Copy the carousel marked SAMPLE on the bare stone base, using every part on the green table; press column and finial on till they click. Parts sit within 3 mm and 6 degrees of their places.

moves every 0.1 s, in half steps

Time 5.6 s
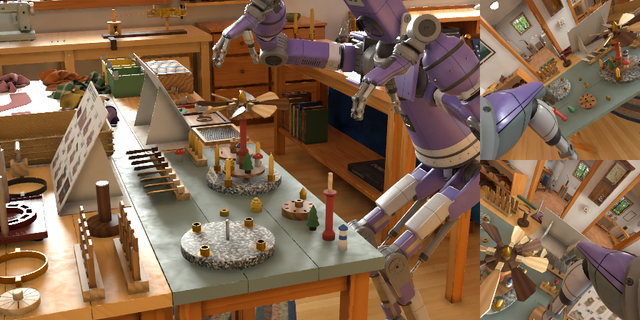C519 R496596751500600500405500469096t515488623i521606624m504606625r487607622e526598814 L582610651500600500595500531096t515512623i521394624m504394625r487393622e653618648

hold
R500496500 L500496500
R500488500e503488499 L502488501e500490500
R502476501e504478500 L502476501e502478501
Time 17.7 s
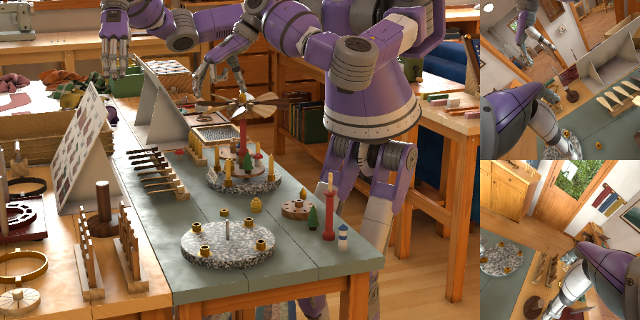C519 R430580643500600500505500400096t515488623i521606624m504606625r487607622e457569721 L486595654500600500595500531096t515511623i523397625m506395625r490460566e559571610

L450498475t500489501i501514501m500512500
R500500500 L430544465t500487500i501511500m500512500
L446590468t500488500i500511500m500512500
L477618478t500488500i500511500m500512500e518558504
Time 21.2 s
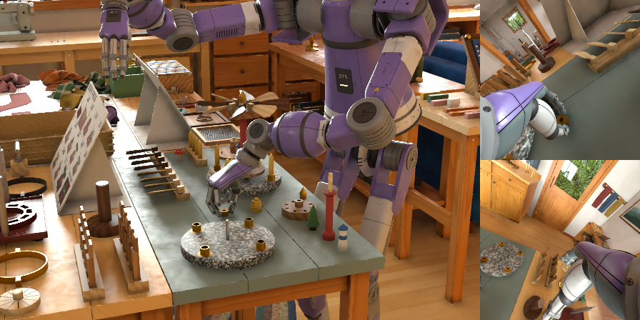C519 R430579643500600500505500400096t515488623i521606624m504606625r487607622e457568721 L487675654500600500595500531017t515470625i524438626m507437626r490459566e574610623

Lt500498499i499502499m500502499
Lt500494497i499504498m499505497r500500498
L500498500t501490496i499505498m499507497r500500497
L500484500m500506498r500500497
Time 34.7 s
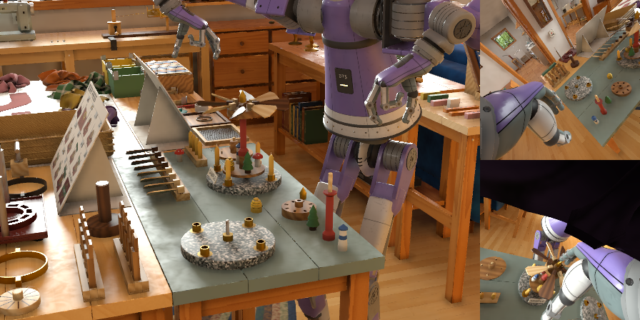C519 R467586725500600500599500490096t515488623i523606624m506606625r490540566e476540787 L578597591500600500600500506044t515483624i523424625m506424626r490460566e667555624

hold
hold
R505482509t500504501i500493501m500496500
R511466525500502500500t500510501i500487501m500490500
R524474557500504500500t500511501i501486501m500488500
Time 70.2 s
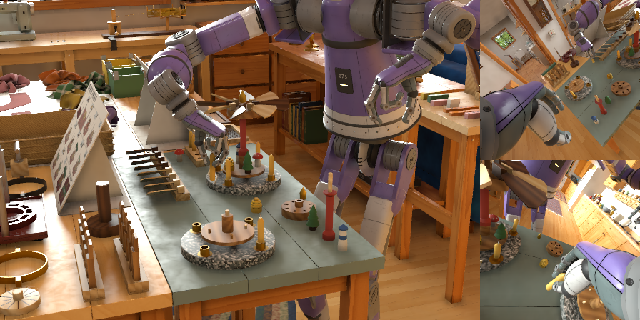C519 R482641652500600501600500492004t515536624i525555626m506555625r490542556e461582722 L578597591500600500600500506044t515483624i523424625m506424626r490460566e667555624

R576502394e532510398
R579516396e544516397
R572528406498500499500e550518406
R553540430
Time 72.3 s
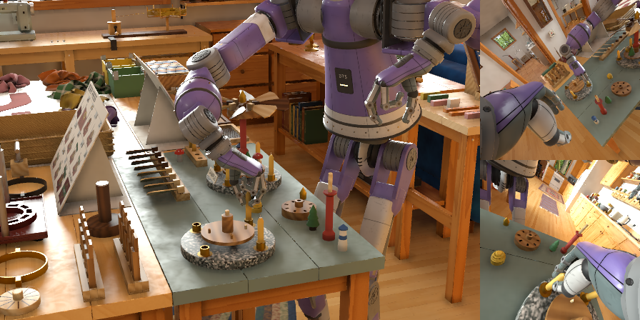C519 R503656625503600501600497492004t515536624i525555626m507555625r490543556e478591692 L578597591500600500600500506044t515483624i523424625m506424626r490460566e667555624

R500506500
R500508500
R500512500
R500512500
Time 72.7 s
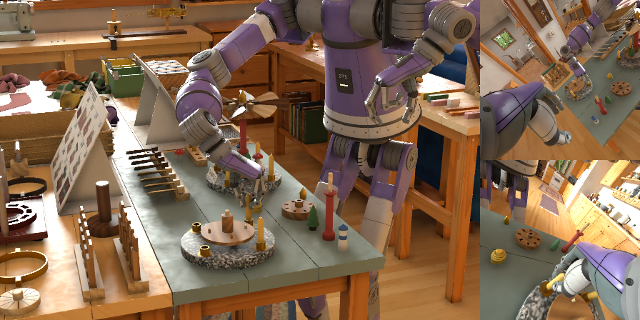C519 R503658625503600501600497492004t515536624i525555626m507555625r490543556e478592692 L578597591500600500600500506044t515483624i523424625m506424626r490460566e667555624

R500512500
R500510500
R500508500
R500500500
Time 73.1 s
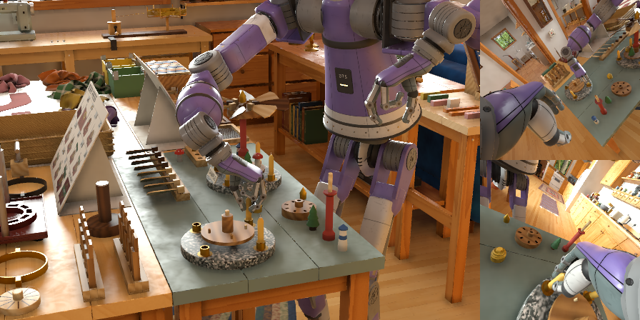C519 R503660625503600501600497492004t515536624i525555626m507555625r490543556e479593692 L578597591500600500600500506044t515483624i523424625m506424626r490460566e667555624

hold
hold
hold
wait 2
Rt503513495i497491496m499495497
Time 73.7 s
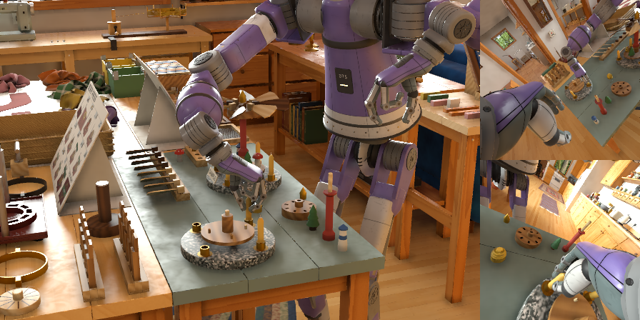C519 R503660625503600501600497492004t515536624i525555626m507555625r490543556e479593692 L578597591500600500600500506044t515483624i523424625m506424626r490460566e667555624

Rt501505499i499496499m500498499
Rt500499500i500501500m500501500
Rt500499500i500501500
Rt500499500i500502500m500502500
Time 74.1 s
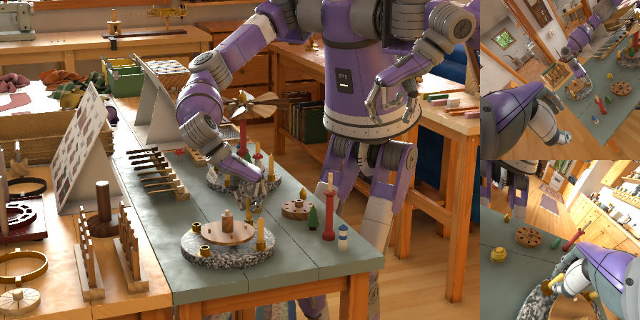C519 R503660625503600501600497492007t515534625i525557626m506556625r490543556e479592692 L578597591500600500600500506044t515483624i523424625m506424626r490460566e667555624

Rt500498500i500502500m500503500
Rt500495500i500506500m500507500r500500501
R500490500t500490500i499511499m500512500r500498505
R500476500t500493500i499509499m500509500r500499505
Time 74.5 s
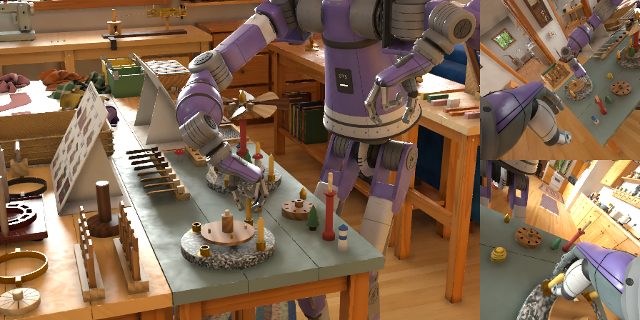C519 R503659625503600502600497492019t515529625i525563626m506563625r490542557e479592692 L578597591500600500600500506044t515483624i523424625m506424626r490460566e667555624

R500462500t500497500r500499505
R500458500i500501500r500499505
R495452506r500499504
R489450515r500499503
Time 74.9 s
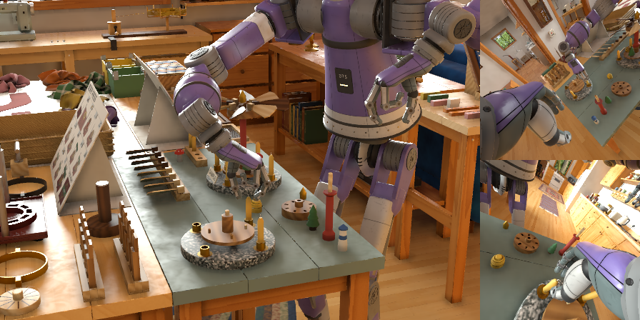C519 R502651625503600501600497492027t515526625i524568625m506568625r490541564e475589694 L578597591500600500600500506044t515483624i523424625m506424626r490460566e667555624

R470454541
R447464572e448480573
R429480597500498500500e445482594
R422496607500496500500e457488597
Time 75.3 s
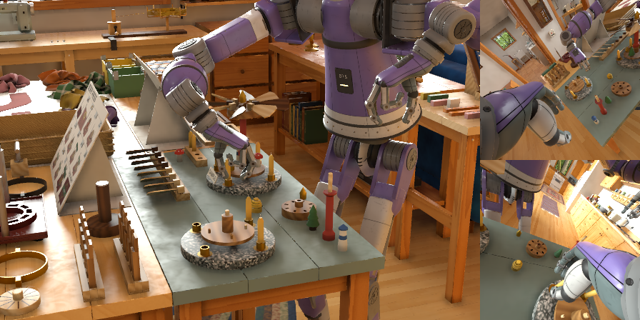C519 R493643638503600501600497492027t515526625i524568625m506568625r490540566e466585708 L578597591500600500600500506044t515483624i523424625m506424626r490460566e667555624

R420510611500492500500e466492597
R421512609500490500500
R424514610503490499500
R424508610502490501500
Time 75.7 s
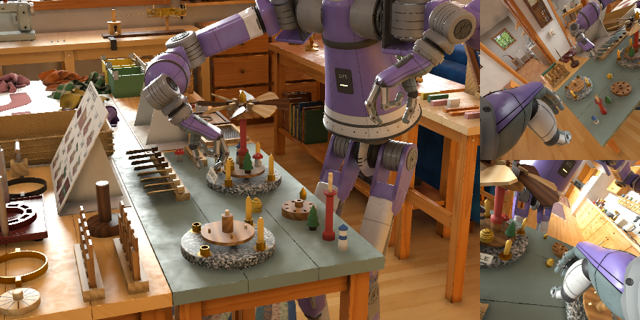C519 R476645661502600501600498499027t515526625i524568625m506568625r490540566e460583728 L578597591500600500600500506044t515483624i523424625m506424626r490460566e667555624

R430504613502488501500
R427498618500486500500e493472583
R435492617500486500500e497466578
R437488621501486503500
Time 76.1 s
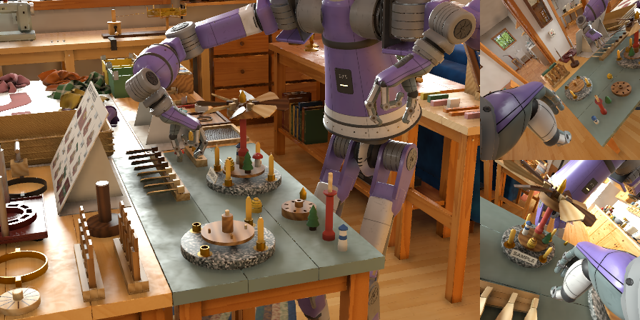C519 R461645685502600500600498508027t515526625i524568625m506568625r490540566e459578745 L578597591500600500600500506044t515483624i523424625m506424626r490460566e667555624

R445484622501486503500
R453484626500486500500
R465486627500488500500
R478490633502488501500
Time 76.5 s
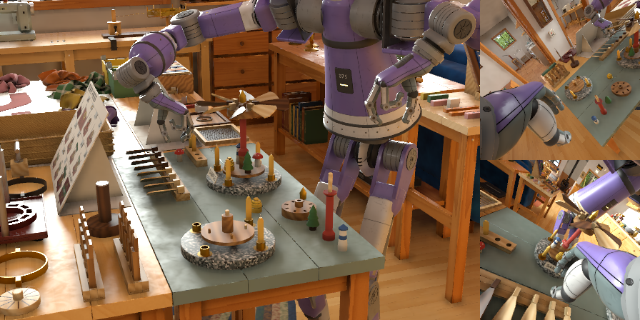C519 R451641712501600500598499517027t515526625i524568625m506568625r490540566e461571763 L578597591500600500600500506044t515483624i523424625m506424626r490460566e667555624

R493494634502488501500
R507498633500488500500
R518502632500488500500
R527508632500490500500
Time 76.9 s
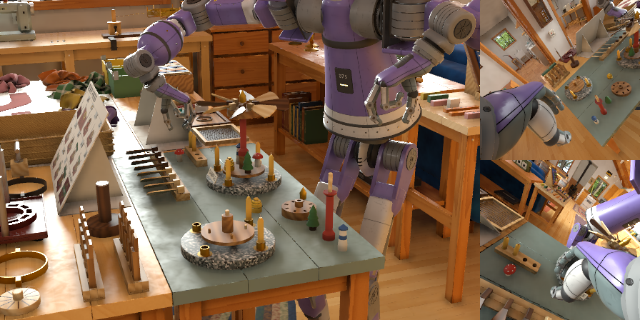C519 R452641740500600500597500526027t515526625i524568625m506568625r490540566e469561780 L578597591500600500600500506044t515483624i523424625m506424626r490460566e667555624

R534516626500492500500
R536522622500494500500e543450549
R532532603502496501500e531470532
R523542575e517492517
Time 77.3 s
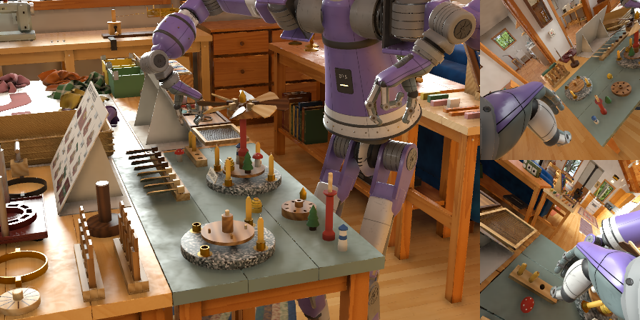C519 R459646765500600500595500530027t515526625i524568625m506568625r490540566e477551790 L578597591500600500600500506044t515483624i523424625m506424626r490460566e667555624

R513544543e503506503
R504538520e491510491
R502526505e491508491
hold
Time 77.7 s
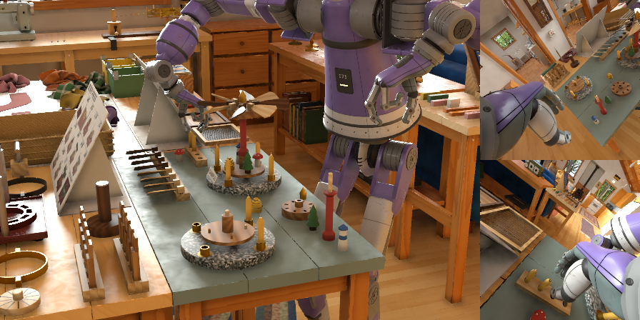C519 R460654771500600500595500531027t515526625i524568625m506568625r490540566e477553790 L578597591500600500600500506044t515483624i523424625m506424626r490460566e667555624

hold
hold
hold
R495514506
R493528515500498500500
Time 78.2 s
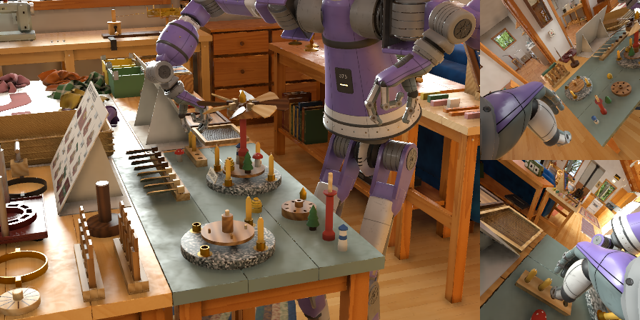C519 R460655772500600500595500530027t515526625i524568625m506568625r490540566e476553790 L578597591500600500600500506044t515483624i523424625m506424626r490460566e667555624

R495540515
R498540510
R498536504
R500526500
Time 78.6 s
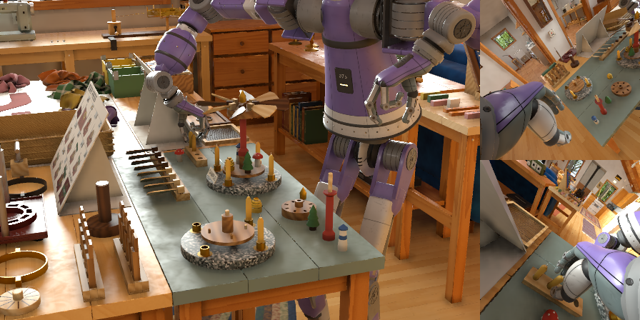C519 R459663774500600500595500531027t515526625i524568625m506568625r490540566e474558787 L578597591500600500600500506044t515483624i523424625m506424626r490460566e667555624

R500514500
hold
R500500500
hold
Rt500503500i500497500m500497500
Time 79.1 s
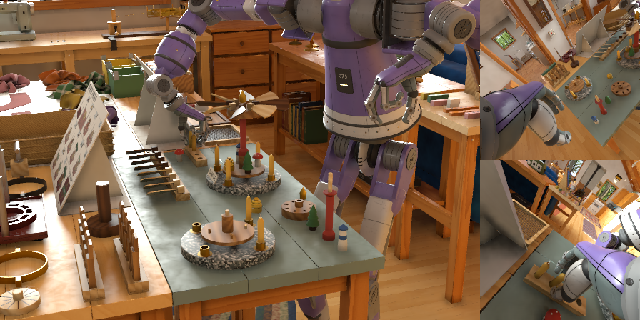C519 R459664774500600500595500531027t515526625i524568625m506568625r490540566e473559786 L578597591500600500600500506044t515483624i523424625m506424626r490460566e667555624

Rt500505500i500495500m500495500
Rt500505500i500495500m500495500
Rt499505500i500495500m500495500
Rt499505500i500495500m500495500
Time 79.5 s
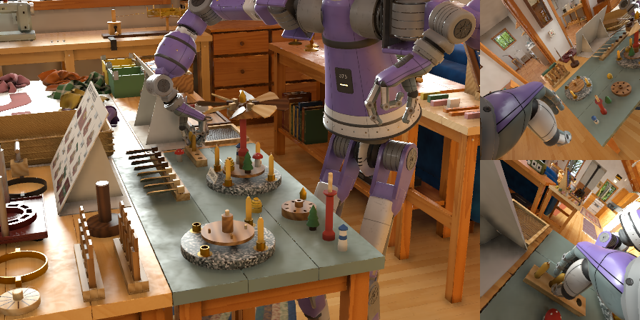C519 R459664774500600500595500531015t515532625i524562625m506562625r490540566e473559786 L578597591500600500600500506044t515483624i523424625m506424626r490460566e667555624

Rt500505500i500495500m500495500
Rt500505500i500495500m500495500
Rt500505500i500495500m500495500
Rt500501500i499497500m500499500
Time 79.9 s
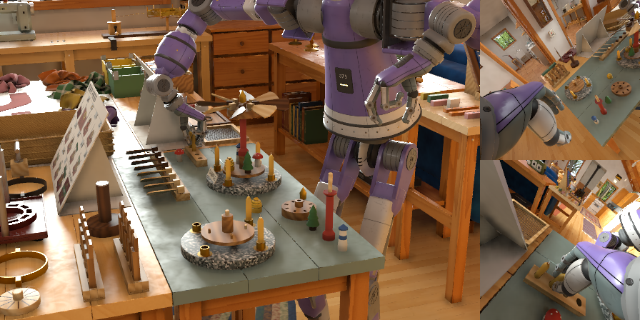C519 R459664774500600500595500531007t515535625i525557626m507557626r490540566e473559786 L578597591500600500600500506044t515483624i523424625m506424626r490460566e667555624

Rt501508497i499497498m500497498
R500502500t502515494i498495497m499494496r500500497
Rt502519493i498492497m499492496
Rr500500497
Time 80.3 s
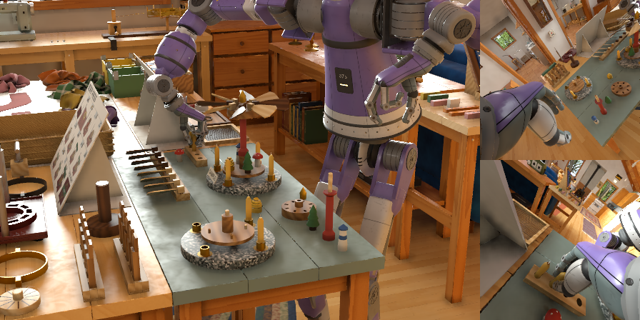C519 R459665774500600500595500531005t515537624i524557626m506557625r490540563e473559786 L578597591500600500600500506044t515483624i523424625m506424626r490460566e667555624

R500492500t501516495i498491497r500500497
R500478500t501515494
R499470493r500500497
R498470481
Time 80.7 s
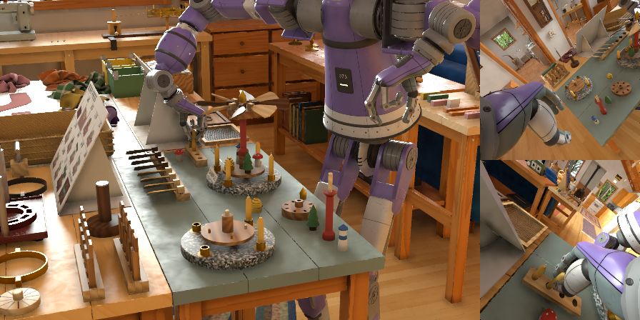C519 R459660773500600500595500531005t515537624i524557626m506557625r490540560e474557787 L578597591500600500600500506044t515483624i523424625m506424626r490460566e667555624

R494476455500502500500r500501497
R493480424500506500500
R490482394498514499500
R489482380498524499500r500501499
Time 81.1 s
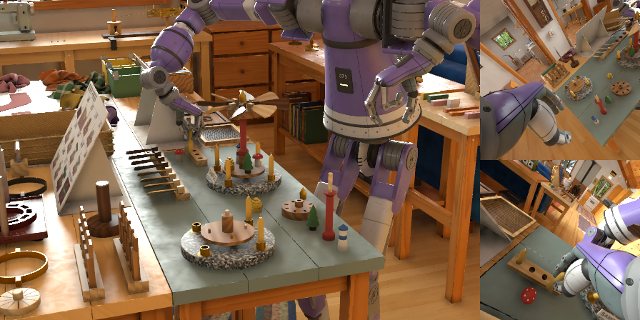C519 R457656755500600500597500524005t515537624i524557626m506557625r490541557e472559785 L578597591500600500600500506044t515483624i523424625m506424626r490460566e667555624

R487484375500530500500
R487484375500534500500
R488484373500538500500r500501499
R488484373500542500500
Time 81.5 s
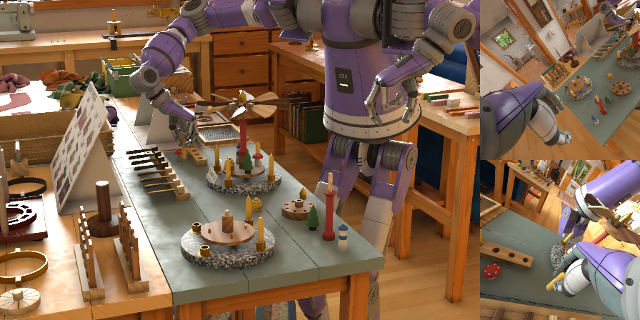C519 R455652729500600500600500499005t515537624i524557626m506557625r490543556e467566776 L578597591500600500600500506044t515483624i523424625m506424626r490460566e667555624

R490484374498544499500
R491484372498544499500e477520450
R493484373500546500500
R494484371499548502500
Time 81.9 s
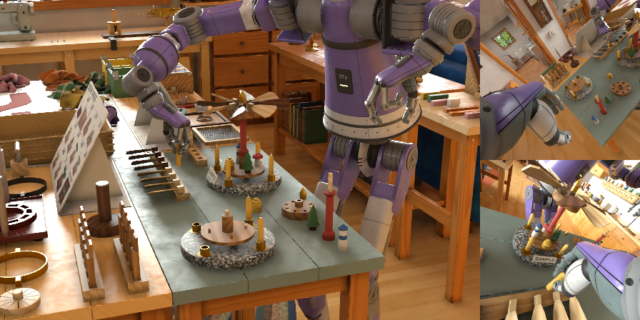C519 R453649702500600501594500466005t515537624i524557626m506557625r490543556e462571765 L578597591500600500600500506044t515483624i523424625m506424626r490460566e667555624

R497486373499550502500
R499486374497550501500
R503486371497552501500
R505488375499552502500e489508444
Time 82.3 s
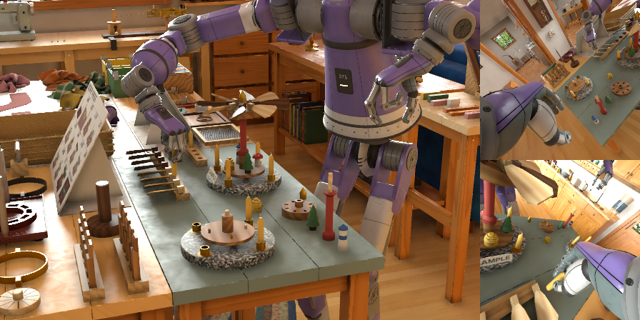C519 R454646676500600501576500435005t515537624i524557626m506557625r490543556e459575754 L578597591500600500600500506044t515483624i523424625m506424626r490460566e667555624

R512488373500552500500e489506438
R517488373497550501500e493506435
R521490373497550501500e494506431
R527490376499550502500
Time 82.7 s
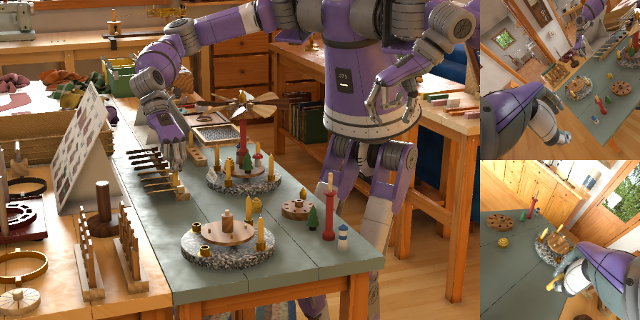C519 R457643649501600501548500412005t515537624i524557626m506557625r490543556e458576740 L578597591500600500600500506044t515483624i523424625m506424626r490460566e667554624

R531490376499548502500
R533488376497546501500
R538492376497546501500
R540492380499544502500e519494398
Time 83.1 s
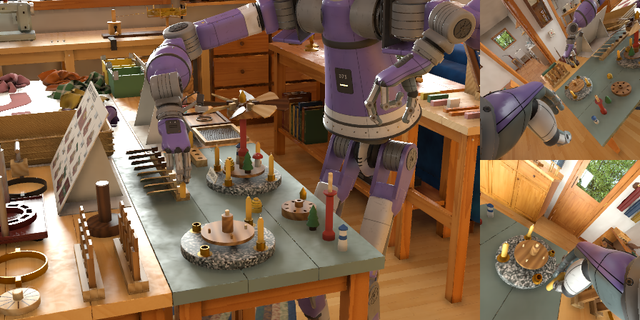C519 R465641623501600501516500401005t515537624i524557626m506557625r490543556e459577721 L578597591500600500600500506044t515483624i523424625m506424626r490460566e667555624

R544494382499540502500t500515495i498490496e530494393
R545498380498538504500e543502388
R544510382498536504500e557512387
R543528388499532502500e569520389
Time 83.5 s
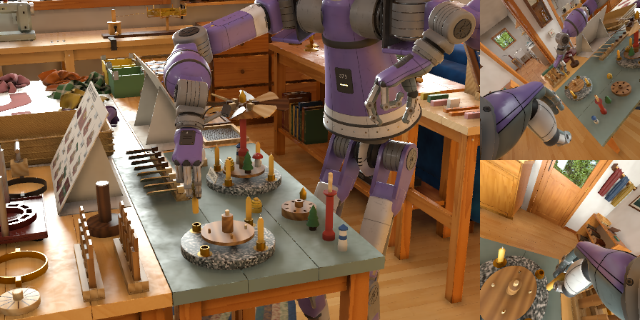C519 R474642599501600500490500401005t514537624i524556625m506557625r490543556e467577698 L578597591500600500600500506044t515483624i523424625m506424626r490460566e667555624

R534542412499524502500
R522552444499514502500
R508550473499508502500
R502546492
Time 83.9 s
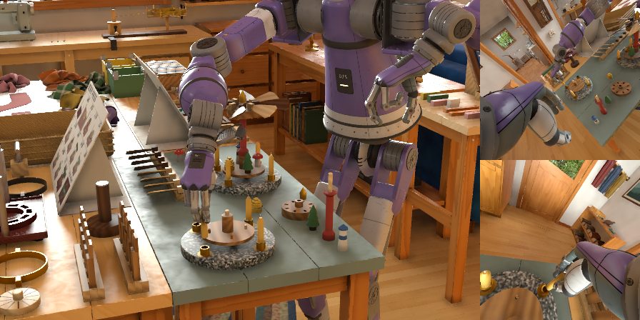C519 R479651588501600500480500402005t514537624i524556625m506557625r490543556e480582684 L578597591500600500600500506044t515483624i523424625m506424626r490460566e667555624

R498532499
hold
R498504499499500502500
hold
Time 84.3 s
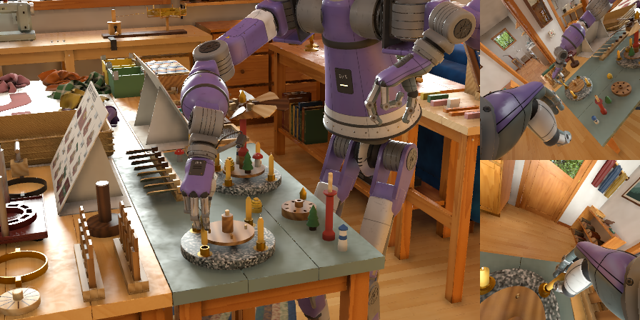C519 R478654587500600500480500402005t514537624i524556625m506557625r490543556e482584683 L578597591500600500600500506044t515483624i523424625m506424626r490460566e667555624

R499502502t502515495
hold
hold
hold
R500502500497500501500
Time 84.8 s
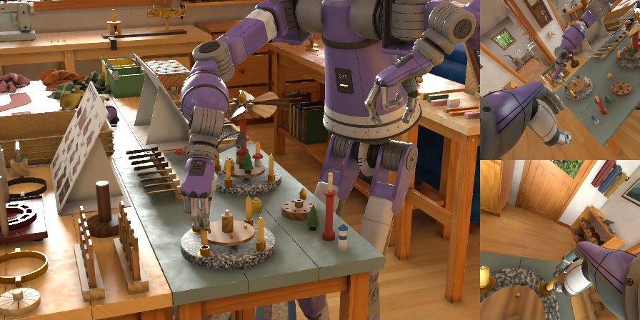C519 R478654588500600500480500402005t514537624i524556625m506557625r490543556e482584683 L578597591500600500600500506044t515483624i523424625m506424626r490460566e667555624

R501506503496500500500
R500508504494500499500
R501506503
R502506501
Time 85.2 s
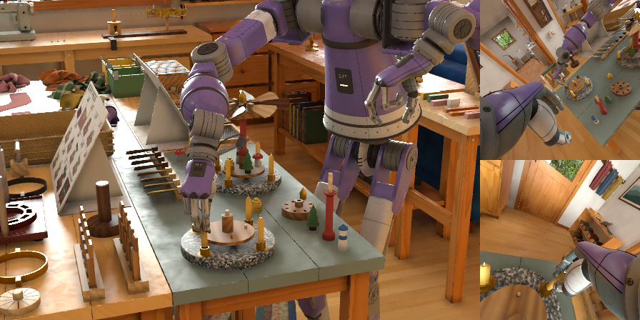C519 R478655588500600496480497402005t514537624i524556625m506557625r490543556e481585685 L578597591500600500600500506044t515483624i523424625m506424626r490460566e667555624

R501506498
R501506498
R500506500
R500500500
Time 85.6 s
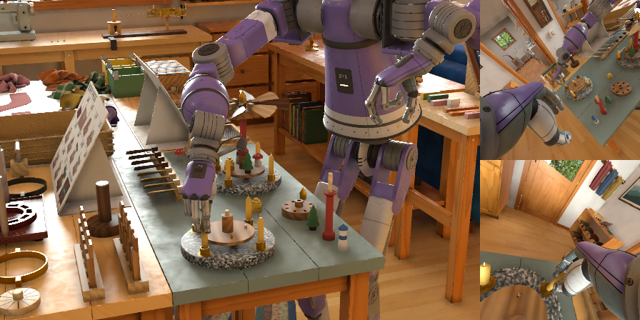C519 R479656588500600496480496402004t514537624i524556625m506557625r490543556e481586685 L578597591500600500600500506044t515483624i523424625m506424626r490460566e667555624

hold
hold
hold
hold
hold
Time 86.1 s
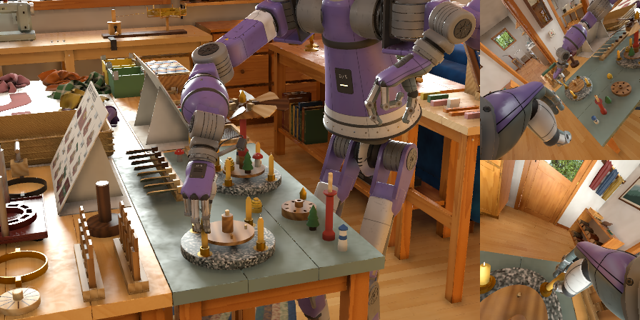C519 R479656588500600496480497402004t514537624i524556625m506557625r490543556e481586685 L578597591500600500600500506044t515483624i523424625m506424626r490460566e667555624

R500494500
R500488500
hold
Rt503515495
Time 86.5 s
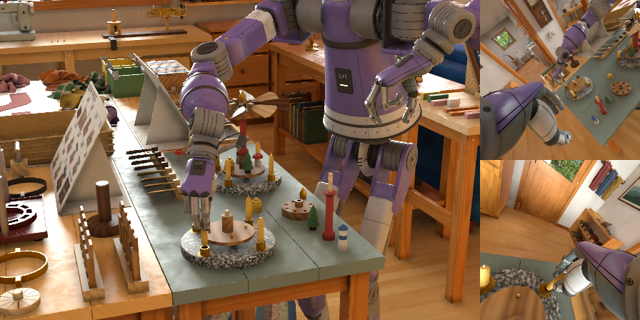C519 R478654588500600496480497402005t514537624i524556625m506557625r490543556e480585685 L578597591500600500600500506044t515483624i523424625m506424626r490460566e667555624

hold
hold
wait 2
R500502500
R500506500
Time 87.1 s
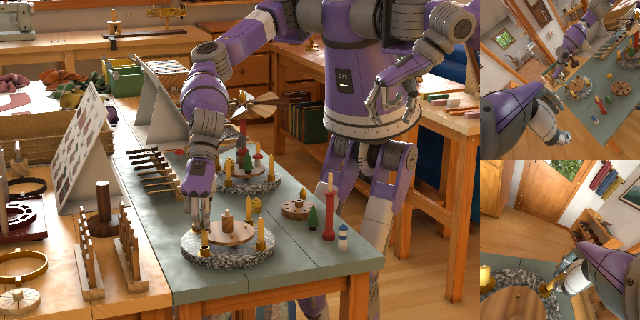C519 R478655588500600496480497402005t514537624i524556625m506556625r490543556e480585685 L578597591500600500600500506044t515483624i523424625m506424626r490460566e667555624

R500506500
R500506500
R500506500
R500506500
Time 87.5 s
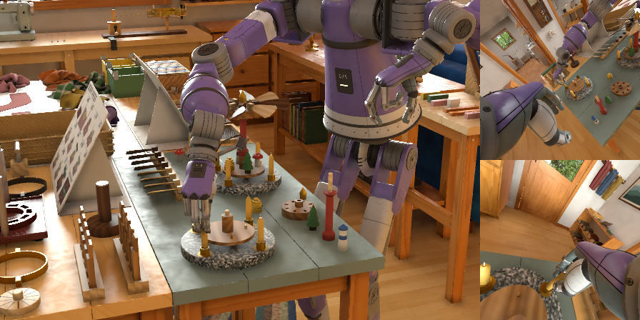C519 R478656588500600497480497402005t514537624i524556625m506556625r490543556e481586685 L578597591500600500600500506044t515483624i523424625m506424626r490460566e667555624

R500506500
R500508500
R500510500
R500510500
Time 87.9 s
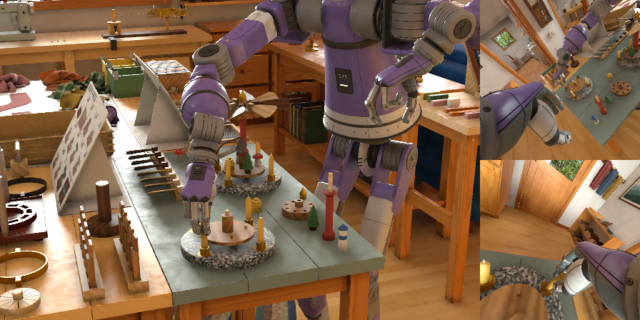C519 R478657588500600496480497402005t514537624i524556625m506556625r490543556e482587685 L578597591500600500600500506044t515483624i523424625m506424626r490460566e667555624

R500510500
R500512500
R500512500
R500508500
